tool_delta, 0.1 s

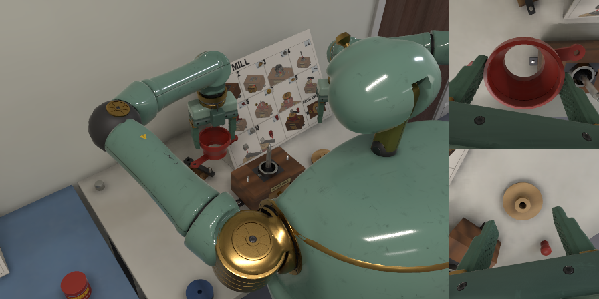R 292 780 949, 0 100 0, 100 0 1, 66. L -43 728 809, 0 100 0, 94 0 35, 84. Base. Camera 1731, -2 69 73, 100 2 0

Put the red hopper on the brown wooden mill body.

R500500500 L487548475499500506490 B500500500
